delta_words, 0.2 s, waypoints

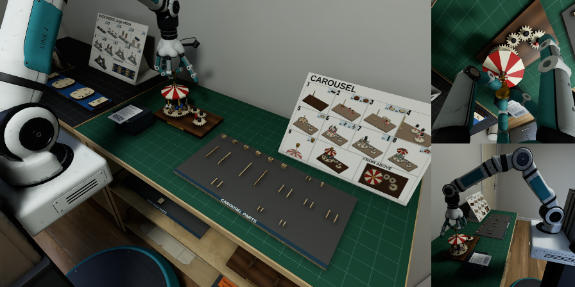R -165 455 955, -1 100 0, -63 0 -78, 21, tips 0 -18 132, 94 -31 143, 11 15 132, -11 15 132, -90 -29 145. Base. Camera 644, 1 65 76, 100 -1 0

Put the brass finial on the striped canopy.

R right 1 down 14 tipaway 0 close 15t500509494i500500500m495493495r506493495l500500500 B500500500
